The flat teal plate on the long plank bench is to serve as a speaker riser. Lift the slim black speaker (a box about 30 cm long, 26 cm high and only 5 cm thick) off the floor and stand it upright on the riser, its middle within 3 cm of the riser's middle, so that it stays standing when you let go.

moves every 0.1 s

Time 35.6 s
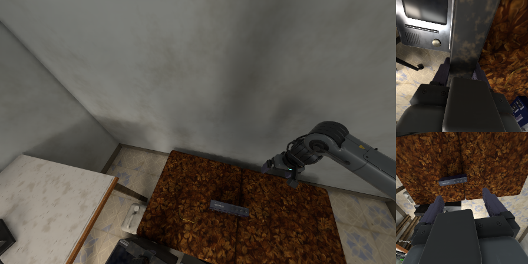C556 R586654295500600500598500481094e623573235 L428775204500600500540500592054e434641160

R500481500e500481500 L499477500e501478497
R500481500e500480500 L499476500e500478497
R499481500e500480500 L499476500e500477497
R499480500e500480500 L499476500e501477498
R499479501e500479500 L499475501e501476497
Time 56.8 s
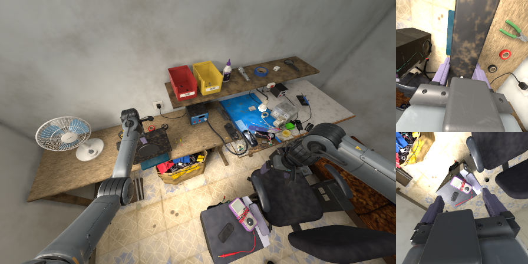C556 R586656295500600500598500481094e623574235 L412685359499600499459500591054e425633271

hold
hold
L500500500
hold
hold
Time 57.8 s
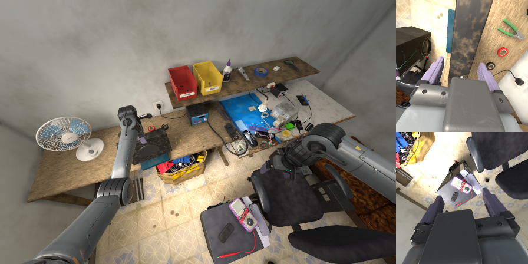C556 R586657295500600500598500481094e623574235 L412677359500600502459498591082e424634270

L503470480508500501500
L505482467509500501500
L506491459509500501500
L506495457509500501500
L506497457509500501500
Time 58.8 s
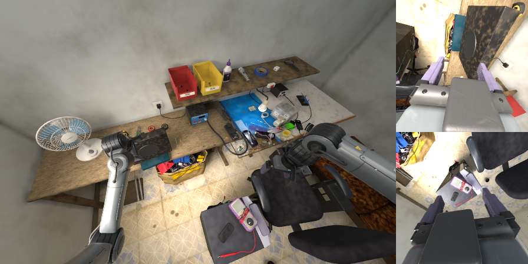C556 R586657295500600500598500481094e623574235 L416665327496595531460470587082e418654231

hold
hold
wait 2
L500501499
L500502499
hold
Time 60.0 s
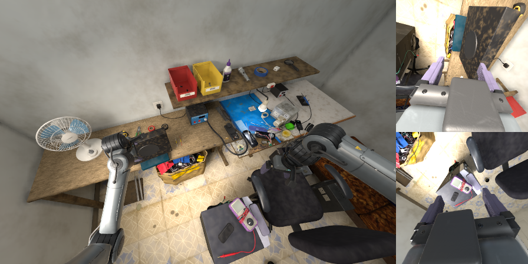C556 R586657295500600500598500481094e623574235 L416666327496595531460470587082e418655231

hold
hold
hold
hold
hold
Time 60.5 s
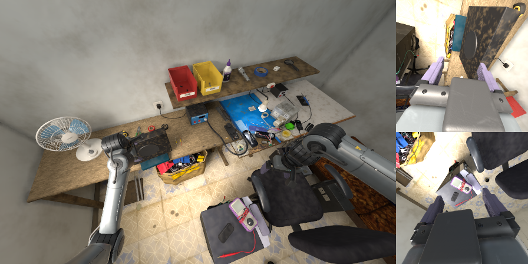C556 R586657295500600500598500481094e623574235 L416666327496595531460470587082e418655231

done
